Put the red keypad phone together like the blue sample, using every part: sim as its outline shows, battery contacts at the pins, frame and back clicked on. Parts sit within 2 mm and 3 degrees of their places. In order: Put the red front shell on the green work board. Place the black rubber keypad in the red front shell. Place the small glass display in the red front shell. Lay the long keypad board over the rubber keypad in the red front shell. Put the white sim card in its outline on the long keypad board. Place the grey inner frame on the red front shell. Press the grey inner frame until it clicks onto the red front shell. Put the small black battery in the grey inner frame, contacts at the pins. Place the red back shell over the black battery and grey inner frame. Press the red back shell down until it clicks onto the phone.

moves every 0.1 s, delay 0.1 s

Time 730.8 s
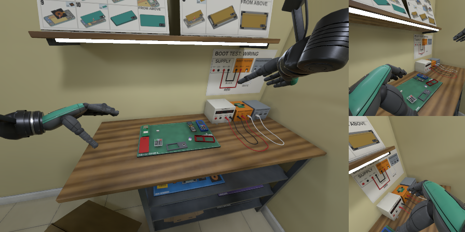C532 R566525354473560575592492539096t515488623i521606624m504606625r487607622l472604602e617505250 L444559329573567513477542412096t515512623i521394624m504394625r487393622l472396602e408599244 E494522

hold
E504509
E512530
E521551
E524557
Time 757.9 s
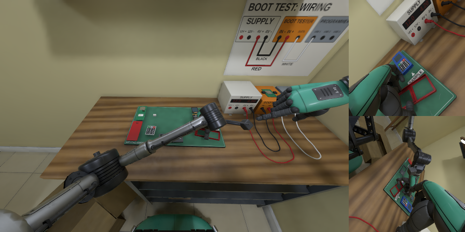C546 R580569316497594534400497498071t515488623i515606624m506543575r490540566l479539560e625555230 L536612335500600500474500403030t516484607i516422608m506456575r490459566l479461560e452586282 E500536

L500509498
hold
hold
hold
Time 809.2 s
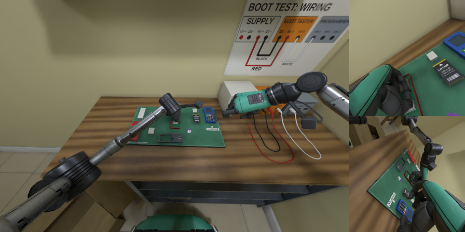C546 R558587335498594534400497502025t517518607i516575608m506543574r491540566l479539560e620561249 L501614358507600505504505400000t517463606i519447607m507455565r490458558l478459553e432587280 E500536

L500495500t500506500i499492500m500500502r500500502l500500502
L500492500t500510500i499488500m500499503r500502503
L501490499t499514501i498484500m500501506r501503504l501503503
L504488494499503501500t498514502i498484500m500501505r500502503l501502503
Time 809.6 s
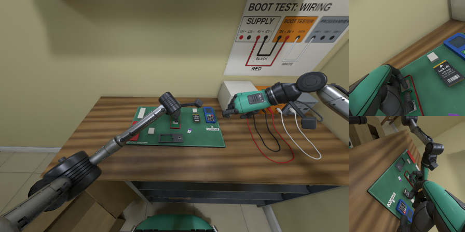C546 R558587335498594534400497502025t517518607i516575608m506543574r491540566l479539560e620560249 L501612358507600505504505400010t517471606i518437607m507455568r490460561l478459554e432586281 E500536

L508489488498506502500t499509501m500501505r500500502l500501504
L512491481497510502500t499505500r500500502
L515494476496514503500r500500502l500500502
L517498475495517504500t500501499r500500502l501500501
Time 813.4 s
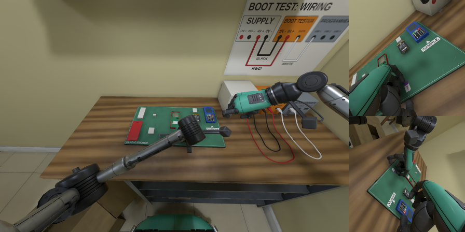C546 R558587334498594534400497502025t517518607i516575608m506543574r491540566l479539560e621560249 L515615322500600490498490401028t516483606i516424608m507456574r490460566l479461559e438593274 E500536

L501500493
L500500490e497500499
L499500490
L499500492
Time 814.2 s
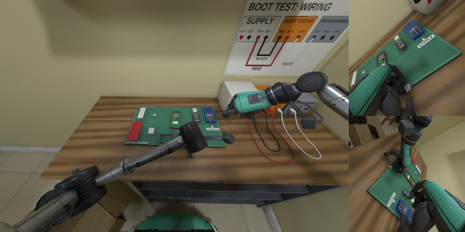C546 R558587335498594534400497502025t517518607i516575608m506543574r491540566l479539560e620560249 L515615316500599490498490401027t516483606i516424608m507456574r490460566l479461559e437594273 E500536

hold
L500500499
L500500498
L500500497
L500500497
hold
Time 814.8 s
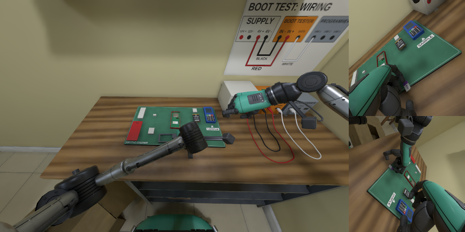C546 R558587335498594534400497502025t517518607i516575608m506543574r491540566l479539560e620560249 L515615316500599490498490401028t516483606i516423608m507456574r490460566l479461559e437594273 E500536

L500500498
hold
hold
hold
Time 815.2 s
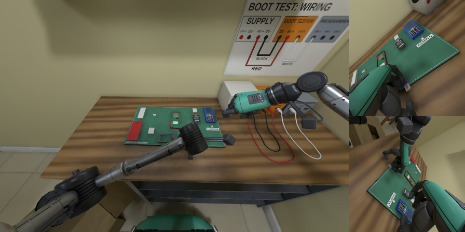C546 R558587335498594534400497502025t517518607i516575608m506543574r491540566l479539560e620560249 L515615315500599490498490401028t516483606i516423608m507456574r490460566l479461559e437594273 E500536

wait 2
L500500499
Li500501499
hold
L500500501
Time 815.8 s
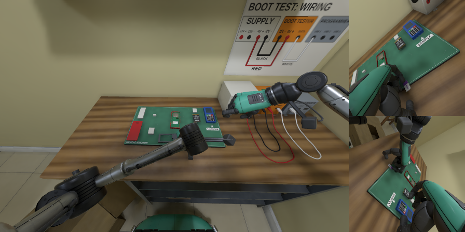C546 R558587335498594534400497502025t517518607i516575608m506543574r491540566l479539560e620560249 L515615315500599490498490401028t516483606i516424607m507456574r490460566l479461559e437594273 E500536

L500499502i500500501
L501497503
L501496502
L500492500
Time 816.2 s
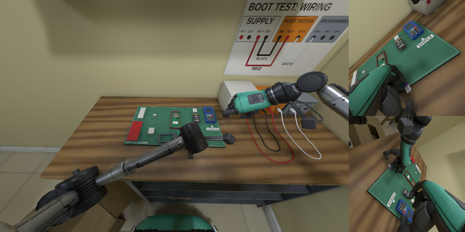C546 R558587335498594534400497502025t517518607i516575608m506543574r491540566l479539560e620560249 L515614316500599490498490401028t516483606i516424608m507456574r490460566l479461559e437594273 E500536

L499490498
L500492498
hold
L500499500
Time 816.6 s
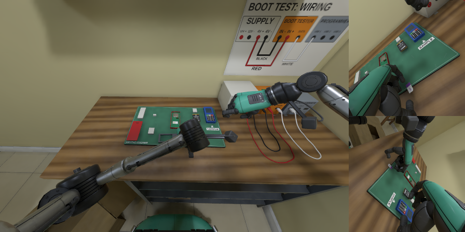C546 R558587335498594534400497502025t517518607i516575608m506543574r491540566l479539560e620560249 L515611315500599490498490401028t516483606i516424608m507456574r490460566l479461559e438593274 E500536

hold
Lt500497500i500503500
L500499500500504500500t501492500i501509500
L500499500500510500500i500503500
L500499500501515499500t501496499i501504498m500500499r500500499l500500499
L500499500501517499500t500503500i500502500m500500501r499500500l500500501
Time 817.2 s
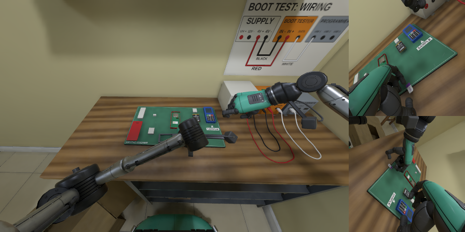C546 R558587335498594534400497502025t517518607i516575608m506543574r491540566l479539560e620560249 L515611315499599490489490401018t517476606i517429608m507456574r490460566l479461559e435593274 E500536

L500498500501518499500t500498500i500505500r500500501
L500498500501519499500t500498500i500504501r500500501l500500501
L501498501501519499500e484493503
L501498501501519499500t501497500
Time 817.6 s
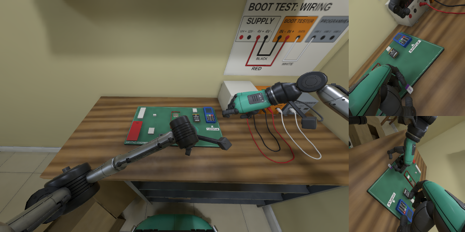C546 R558587335498594534400497502025t517518607i516575608m506543574r491540566l479539560e620560249 L515611315498600492463492407014t517475606i517434608m507456574r490460567l479461560e429591275 E500536

L501500501501519499500t500498500i500503499r500500499l500500499
L500501501500519499500t501493498i502508497m500500497r500500497l500500497
L500501501500519499500t500499500i500501500m499500500r500500499l501500500
L500501501501519498500t500500501i499498501r500500501
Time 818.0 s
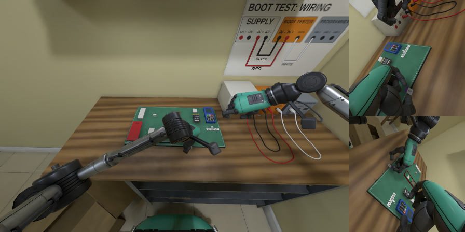C546 R558587335498594534400497502025t517518607i516575608m506543574r491540566l479539560e620561249 L516611316497600494436493423006t518470605i519439606m506456573r490460564l479461558e425589276 E500536

L501501501501519498500t500502501l500500501
L500501500501519499500
L500501500501519499500i500499500
L500501500500519499500
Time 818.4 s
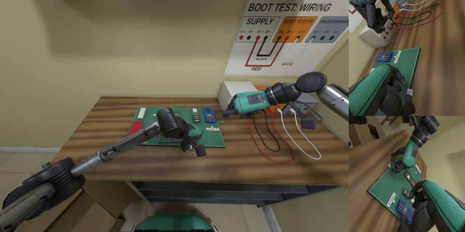C546 R558587335498594534400497502025t517518607i516575608m506543574r491540566l479539560e620561249 L516611316497600496420495441010t517471606i518436608m506456574r490460566l478461559e421587276 E500536

L500502500500519499500
L500502500501519499500
L500501500501519499500
L500501500501518499500
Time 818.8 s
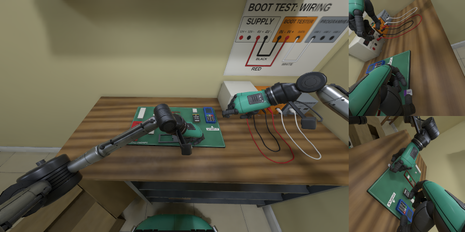C546 R558587335498594534400497502025t517518607i516575608m506543574r491540566l479539560e620561249 L516612317497600498406497465011t517471606i518435608m506456574r490460566l478461559e420585278 E500536

L500502500500518499500
L500502500500518499500
L500501500500515499500
L500501499501511499500
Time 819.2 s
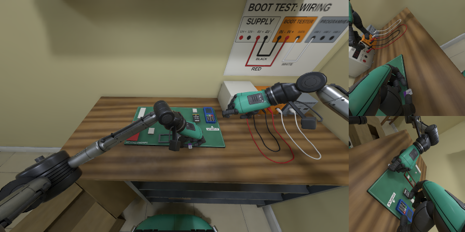C546 R558587335498594534400497502025t517518607i516575608m506543574r491540566l479539560e620561249 L516613317498600500401498490011t517471606i518435608m506456574r490460566l478461559e420583280 E500536

L500501500501506500500
L500500500500502500500
hold
hold
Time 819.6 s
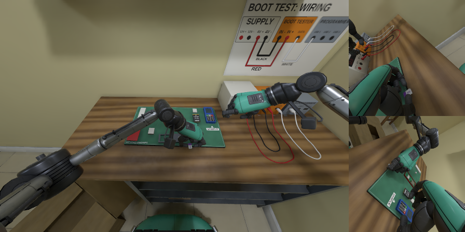C546 R558587335498594534400497502025t517518607i516575608m506543574r491540566l479539560e620561249 L516613317498600500400498497011t517471606i518435608m506456574r490460566l478461559e421583280 E500536

L500504500500500499500
L500508501500500498500
L500509501500500498500
L500506500
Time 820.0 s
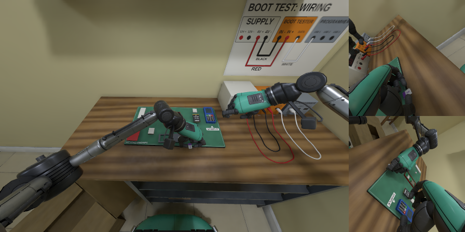C546 R558587335498594534400497502025t517518607i516575608m506543574r491540566l479539560e620561249 L516615317500600500400500497011t517471606i518435608m506456574r490460566l478461559e420584279 E500536

L500503500
L500502500
hold
hold
L499500499
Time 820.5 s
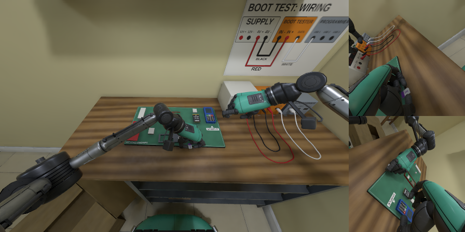C546 R558587335498594534400497502025t517518607i516575608m506543574r491540566l479539560e620561250 L516616317501600501400501497010t517471606i518435607m506456574r490460566l478461559e420584279 E500536

L499499499
L500500499
L500500499
L500501499
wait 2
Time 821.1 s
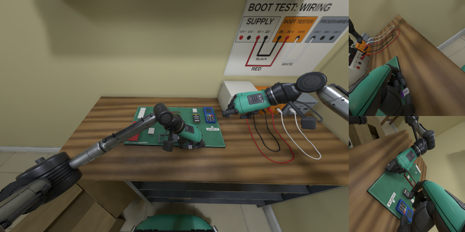C546 R558587335498594534400497502025t517518607i516575608m506543574r491540566l479539560e620561249 L516617317501600500400501497011t517471606i518435608m506456574r490460566l478461559e420584278 E500536

L500500500
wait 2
Lt500495500i500505500
hold
Li501505500
Lt500498500i501505500
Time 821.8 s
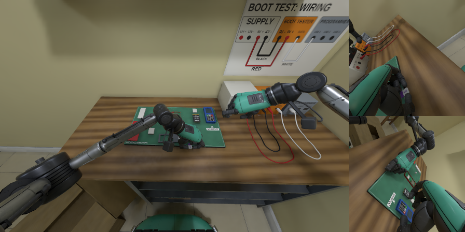C546 R558587335498594534400497502025t517518607i516575608m506543574r491540566l479539560e620561249 L516617317501600500400501497005t517467606i518438608m506457574r490460566l478461559e420584278 E500536

Li501505500
Lt500498500i500505500
Lt500501499i500501499r500500499
Lt501499498i500502498m501500497r500500498l501500498
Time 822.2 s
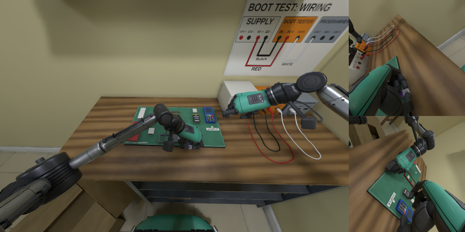C546 R558587335498594534400497502025t517518607i516575608m506543574r491540566l479539560e620561249 L516617317501600500400501497002t517467607i518442609m506457574r490460566l478461559e420584278 E500536

Lt501497498i501504498r500500497
Li500503499m500500497r500500497l501500497
Lm500500497
Lr500499498l500499498
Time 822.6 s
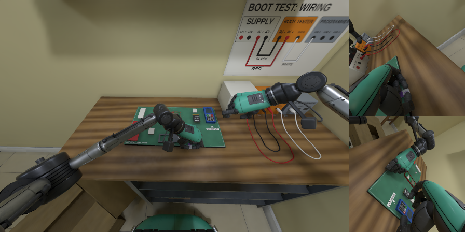C546 R558587335498594534400497502025t517518607i516575608m506543574r491540566l479539560e620561249 L516617317501600500400501497003t518467606i518442608m506456571r490460563l479461557e420584278 E500536

L500500501t500498499m500500498
hold
hold
L500499500
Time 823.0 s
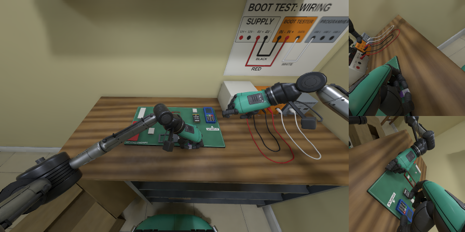C546 R558587335498594534400497502025t517518607i516575608m506543574r491540566l479539560e620561250 L516617317501600500400501497003t518467607i518442608m506456569r490459562l479460555e420584278 E500536

hold
L500498500
L500496500
L500494500
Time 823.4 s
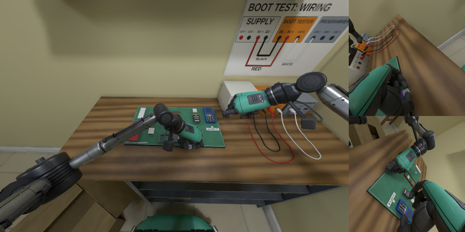C546 R558587335498594534400497502025t517518607i516575608m506543574r491540566l479539560e620561249 L516616317501600500400501497002t518467607i518442608m506456569r490459562l479460555e420584279 E500536

L500492501
L500490503
L500489504
L500492503
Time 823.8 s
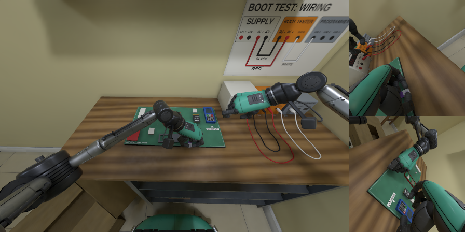C546 R558587335498594534400497502025t517518607i516575608m506543574r491540566l479539560e620561249 L516613318501600501400501497002t518467607i518442608m506456569r490459562l479460555e421583280 E500536

hold
hold
hold
R498500500 L498496506499497499500
R496501501 L496492512498494497500
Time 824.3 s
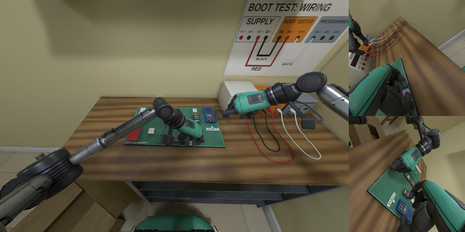C546 R558587335498594534400497502025t517518607i516575608m506543574r491540566l479539560e620561250 L516612319501600500400501497002t518467607i518442608m506456569r490459562l479460555e421582280 E500536

R494501501 L494492515497489495500
R493502502 L494494513496485494500
R493501502 L494495513495483493500
R494501502 L494497513495482492500
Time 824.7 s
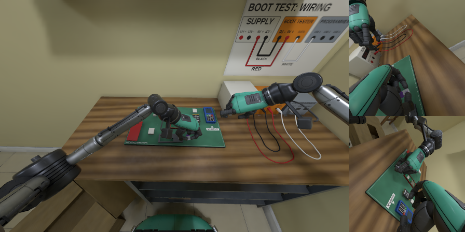C546 R556588335498594534400497502025t517518607i516575608m506543574r491540566l479539560e619562251 L514608324508600496402508480002t518467607i518442608m506456569r490459562l479460555e418583278 E500536

R493501502 L494497513495482492500
R493502502 L494497512495483492500
R493502502 L493498513496483493500
R493501502 L493499513496482493500e491504491
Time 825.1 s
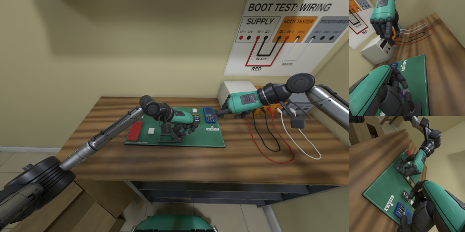C546 R553589336498594534400497502025t517518607i516575608m506543574r491540566l479539560e618564253 L512607330521597492412516455002t518467606i518443608m506456569r490459562l479460555e415586274 E500536

R493501502 L493498512495482492500
R493501502 L493498512495483492500
R493502502 L494499512495483492500
R493502502 L494500513495482493500
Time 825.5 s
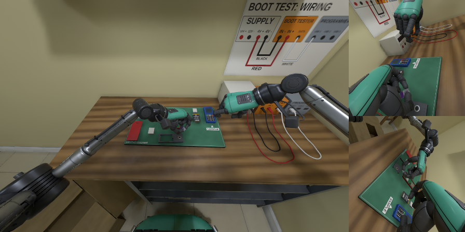C546 R550589337498594534400497502025t517518607i516575608m506543574r491540566l479539560e616565255 L510606335534594493428521434002t518467606i518443608m506456569r490459562l479460555e413588270 E500536

R493501502 L493500513495482493500
R493501502 L493500512495483493500
R493501502 L493500512496483492500
R493502502 L494501512496482492500
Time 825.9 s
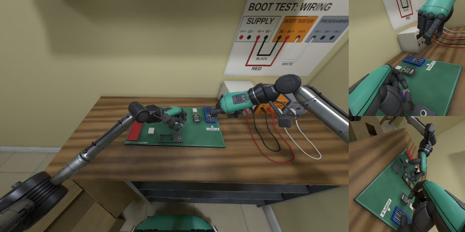C546 R547590338498594534400497502025t517518607i516575608m506543574r491540566l479539560e615567257 L507606340545589496450522416002t518467606i518443608m506456569r490459562l479460555e413591265 E500536

R493502502 L494501512495482492500
R493501502 L494502512495482493500
R493501502 L493503512495482493500
R493501502 L493504511495483493500
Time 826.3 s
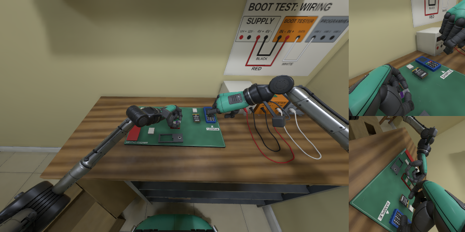C546 R545591339498594534400497502025t517518607i516575608m506543574r491540566l479539560e613568259 L505607346555583503475520405002t518467606i518443608m506456569r490459562l479460555e416596261 E500536

R494501501 L494507511497488495500
R496501501 L496509510498493497500
R498500500501500501500 L497506506
L499502502500499500500
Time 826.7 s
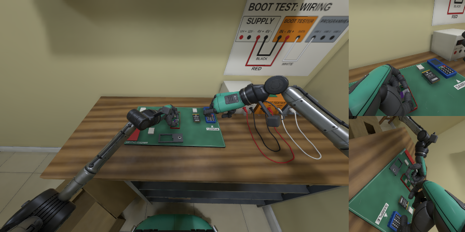C546 R543591340498594534400497502025t517518607i516575608m506543574r491540566l479539560e612569260 L503610350560580508491516402002t518467606i518443608m506456569r490459562l479460555e419598259 E500536

hold
R500500500
L500500500500500501500
L501501500501499506500
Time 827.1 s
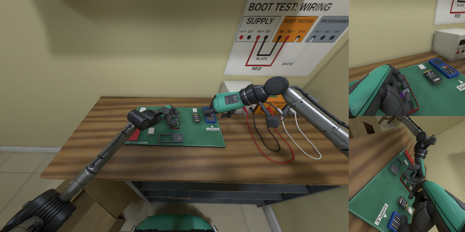C546 R542591340497594535400497502025t517518607i516575608m506543574r491540566l479539560e612569260 L503610350560580508491516402002t518467606i518443608m506456569r490459562l479460555e419598259 E500536

L501501500501497511500
L501501499501497513500
L501502500501497513500
L501504500501498509500
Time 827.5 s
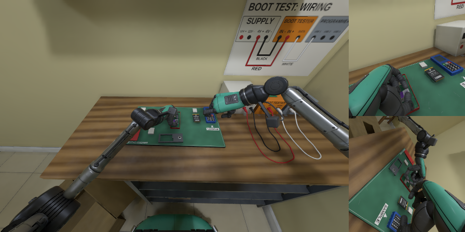C546 R542591340497594535400497502025t517518607i516575608m506543574r491540566l479539560e612569260 L502611350547588511492516402002t518467606i518443608m506456569r490459562l479460555e422598262 E500536

L500506500
L499506500
L500505499
hold
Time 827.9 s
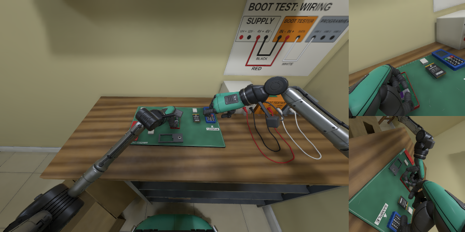C546 R542591340497594535400497502025t517518607i516575608m506543574r491540566l479539560e612569260 L502613350542590512492517402002t518467606i518443608m506456569r490459562l479460555e423598261 E500536

L500502498498500500500
L500502499495500500500
L500502501493500500500
L499501501
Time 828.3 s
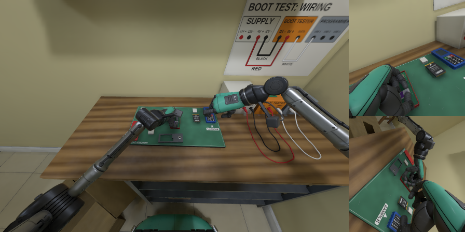C546 R542591340497594535400497502025t517518607i516575608m506543574r491540566l479539560e612569260 L502614350542590508493512401002t518466606i518443608m506456569r490459562l479460555e423597263 E500536

L498500500
L498500500500500500500
hold
hold
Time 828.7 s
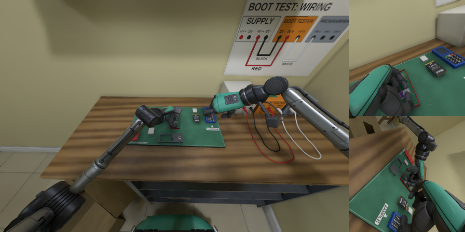C546 R542591340497594535400497502025t517518607i516575608m506543574r491540566l479539560e612569260 L502614350542591505492509401002t518466606i518443608m506456569r490459562l479460555e423597263 E500536

R492501498500501500500t499498500i500503500 Li500502499
R484503495499502500500 Lt500499500i500500501
R482504495499506501500 Lt500501500i500499500
R485503496498510501500t500499500 Lt500502501i500498500
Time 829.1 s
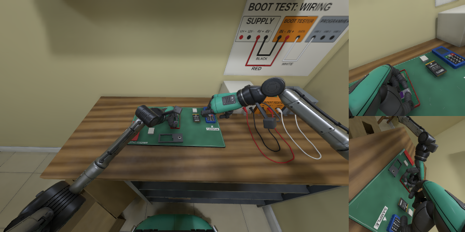C546 R538592338498594534400496504028t516517607i516577608m506543574r491540566l479539560e611570260 L502614350542591505492509401002t518466606i518443609m506456569r490459562l479460555e423597263 E500536

R487502496498512502500 Lt500504501i500497499
R487501496498513502500 Lt500504500i500497500
R488502497497513502500 L500498499t499506500i499494500m500500502r500500502l500500502
R488502497497513502500 L500496499t499506500i499495500m500500504l500501502
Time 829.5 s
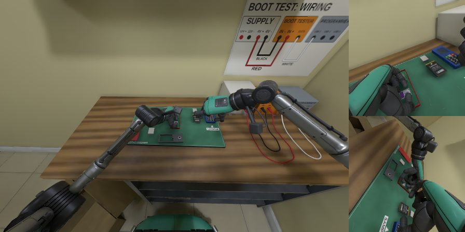C546 R533593337502595531403494522029t516516607i516577608m506543574r491540566l479539560e610572261 L502614350542591505492509401007t518470607i518439608m506456569r490459562l479460555e423597263 E500536

R487503497498513502500 L500492500t499504500m500500504r500500502l500501503
R487503497498513503500 L500489500t500499500m500500503r500500502
R487503496498512503500 L497484499501502501500t500497500m500500502r500500502l500500502
R488502496497512502500 L494481499502505502500
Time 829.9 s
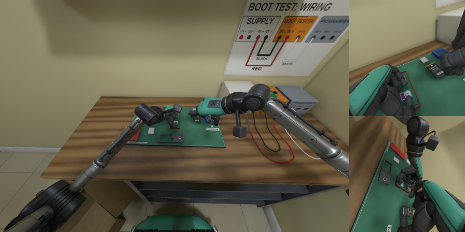C546 R528595336503596527409492540029t516516607i516577608m506543574r491540566l479539560e607575261 L502610350542591505492509401013t518473607i517435608m506457573r490460564l478461558e423596265 E500536

R487502497497513502500 L491483499504510504500r500500501
R487503497498513502500 L489487499506514506500
R487503497498513502500 L488489498507516507500
R488502497498513502500 L487490498507517508500
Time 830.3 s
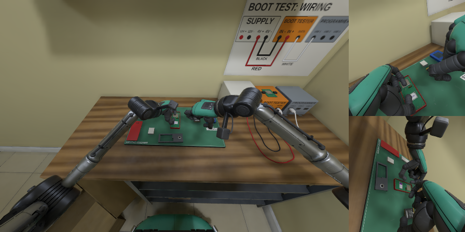C546 R523596334505597522418491556029t516516607i516577608m506543574r491540566l479539560e603579263 L498604350536593506476515404011t518471607i517435608m506457574r490460566l478461559e417592267 E500536

R488503497497513502500 L487490498507517508500
R488503496497512501500 L487492498507517507500
R488503497498512501500 L486493498507517507500
R488503497498513502500 L485493498507517507500
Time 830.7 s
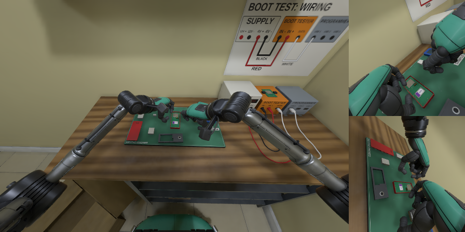C546 R518597333506598517430492571029t516516607i516577608m506543574r491540566l479539560e598583265 L492601349528596508452521415011t518471607i517435608m506457574r490460566l478461559e409587268 E500536

R488504497497513502500 L485493497507517507500
R487503496497513502500 L486494497507518507500
R487503497498513502500 L486494498507518508500
R488503497498513502500 L485495498506517508500
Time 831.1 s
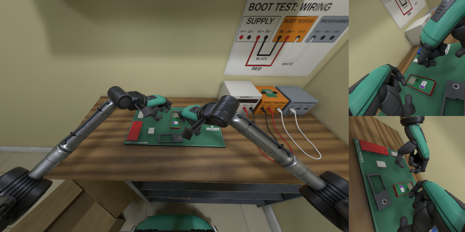C546 R513599331506599512445493583029t516516607i516577608m506543574r491540566l479539560e591587268 L485598348519597512430522432011t518471607i517435608m506457574r490460566l478461559e403582269 E500536

R489504497497512502500 L485495497506517507500
R488504497497512502500e484505506 L485495497507517507500
R488505497498513502500 L484496498507517507500
R488504497498513501500 L484496498507517507500
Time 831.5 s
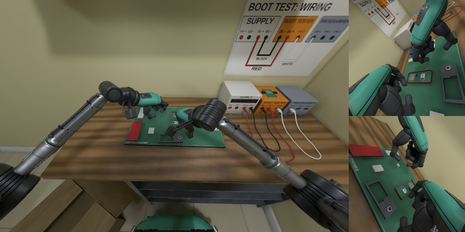C546 R508601330504600508461495592029t516516607i516577608m506543574r491540566l479539560e584589270 L479596347512598518414519453011t518471607i517435608m506457574r490460566l478461559e399578268 E500536

R488505496497513501500 L485496497507517507500
R488504497497513502500 L485496497507517508500
R489505497498513502500 L484496498507517508500
R490506497498512502500 L484496498507517507500
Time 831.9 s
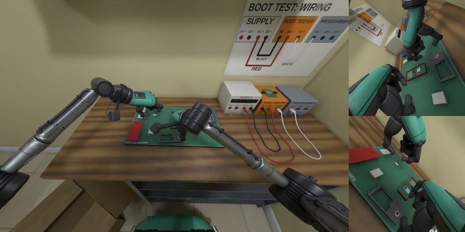C546 R503603329503600503479497598029t516516607i516577608m506543574r491540566l479539560e576592271 L472594347507596526403513477011t518471607i517435608m506457574r490460566l478461559e396574268 E500536

R489507497498512502500 L484497497507517507500
R489508497497512502500 L484497497506516507500
R490510497498508501500 L482496498504511505500
R491512497 L482496498502506503500
